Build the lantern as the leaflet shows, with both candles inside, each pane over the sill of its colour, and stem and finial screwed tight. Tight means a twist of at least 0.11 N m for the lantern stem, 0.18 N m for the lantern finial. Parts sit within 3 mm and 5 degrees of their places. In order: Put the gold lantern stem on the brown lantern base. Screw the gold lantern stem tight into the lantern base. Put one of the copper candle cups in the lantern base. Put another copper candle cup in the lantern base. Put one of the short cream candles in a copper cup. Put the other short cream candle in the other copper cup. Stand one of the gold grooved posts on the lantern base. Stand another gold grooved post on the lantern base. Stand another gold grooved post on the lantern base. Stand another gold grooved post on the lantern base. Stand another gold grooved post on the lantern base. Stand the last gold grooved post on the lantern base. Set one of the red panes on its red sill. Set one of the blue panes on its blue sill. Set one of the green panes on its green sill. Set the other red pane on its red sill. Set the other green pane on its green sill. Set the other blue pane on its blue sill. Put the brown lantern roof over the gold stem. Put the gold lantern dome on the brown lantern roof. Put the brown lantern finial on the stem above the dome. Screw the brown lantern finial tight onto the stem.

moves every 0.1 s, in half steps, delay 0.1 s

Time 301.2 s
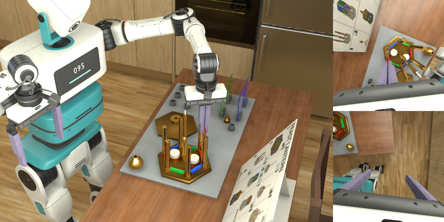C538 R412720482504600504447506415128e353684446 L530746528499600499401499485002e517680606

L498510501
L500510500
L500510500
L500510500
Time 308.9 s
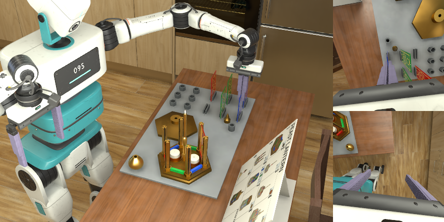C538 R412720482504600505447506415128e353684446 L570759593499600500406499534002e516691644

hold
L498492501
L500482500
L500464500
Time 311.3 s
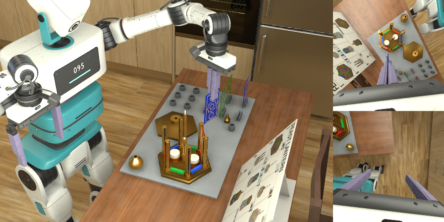C538 R412720482504600504447506415128e353684446 L532716536498600501431498572002e515670607

L457502425499514498500
L464502434498508501500
L470502445
L478506462
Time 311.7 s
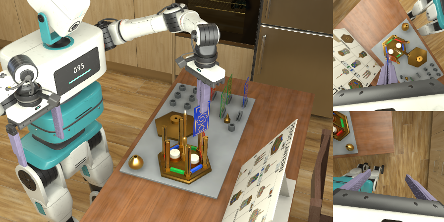C538 R412720482504600504447506415128e353684446 L524717523498600501437498578002e511670593

L486512475
L494516489
L499516498
hold
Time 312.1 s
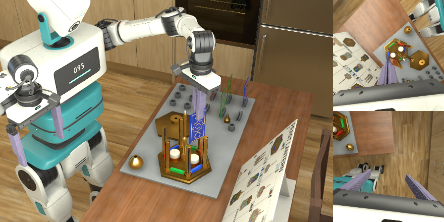C538 R412720482504600504447506415128e353684446 L520720516498600501437498578002e509671588

L500502500
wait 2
L500502500
hold
L501504502
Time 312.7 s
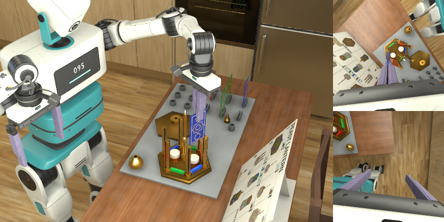C538 R412720482504600505447506415128e353684446 L521721516498600500437498578002e510672588

L501504502
L500506500
L502506499
L501506502
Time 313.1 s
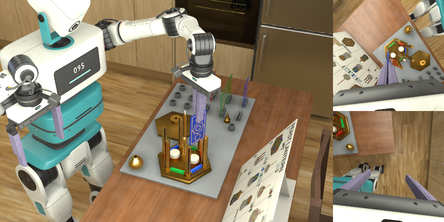C538 R412720482504600504447506415128e353684446 L521722517498600500437498578002e510672589

L500500500
hold
hold
hold
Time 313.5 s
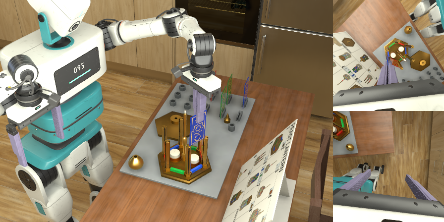C538 R412720482504600504447506415128e353684446 L521722517498600500437498578002e510672588

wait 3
L500502500
L501504502
hold
hold
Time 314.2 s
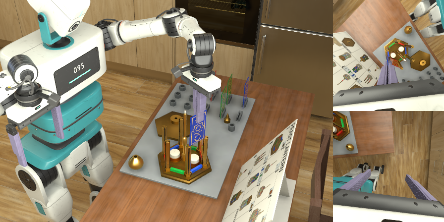C538 R412720482504600504447506415128e353684446 L521722517498600500437498578002e510672589

L500504500502500499500
hold
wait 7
L500502500
L500500500
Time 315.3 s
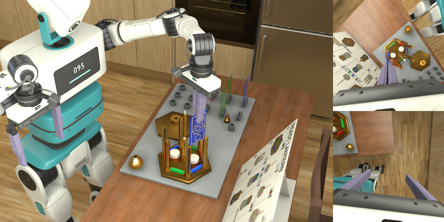C538 R412720482504600504447506415128e353684446 L521722517498600500437499578002e510672589

L501498502
L503498500
L503496500
hold
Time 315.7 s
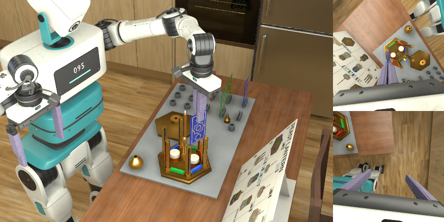C538 R412720482504600505447506415128e353684446 L521721517498600501437498578002e510672588

hold
L500500500
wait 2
L500502500
L500504500
L500506500
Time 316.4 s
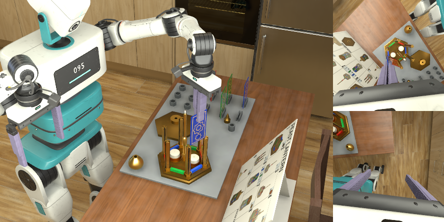C538 R412720482504600504447506415128e353684446 L521721517498600501437498578002e510672588

L500506500
L500500500
hold
hold
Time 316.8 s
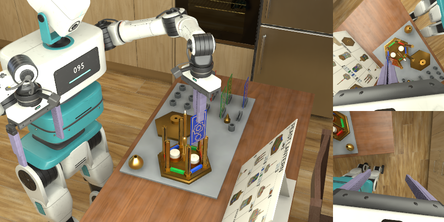C538 R412720482504600504447506415128e353684446 L521722517499600501437498578002e510672588

hold
hold
hold
hold
L500502500
L500504500
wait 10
L500502500
L500500500
L500498500
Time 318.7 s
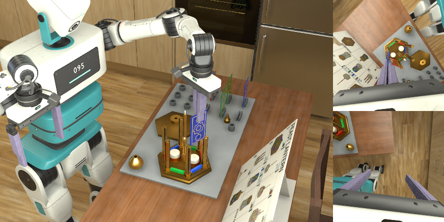C538 R412720482504600504447506415128e353684446 L521722517499600501437498578002e510672588

L500496500
hold
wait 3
L499500498
L499502498
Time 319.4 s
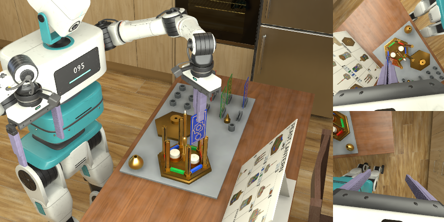C538 R412720482504600504447506415128e353684446 L521721517498600501437498578002e510672588

L499504498
L500504500
L500504500
L500504500
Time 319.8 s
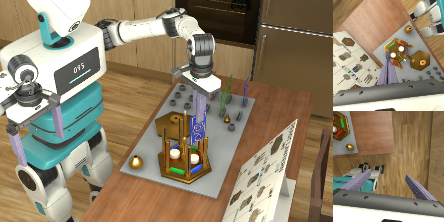C538 R412720482504600504447506415128e353684446 L521722517498600501437498578002e510672588

L500504500
L500504500
hold
L500504503
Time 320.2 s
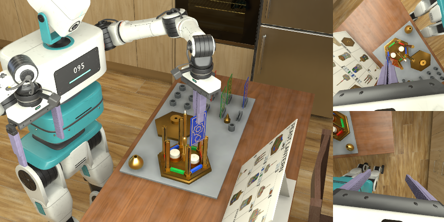C538 R412720482504600504447506415128e353684446 L521723516498600501437498578002e510673588

L498504501
L500504500
L500504500
L500506500
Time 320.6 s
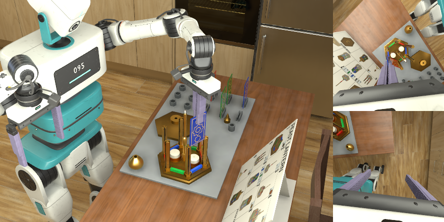C538 R412720482504600504447506415128e353684446 L521723517498600501437498578002e510673589

L502504499
L502502499
hold
hold
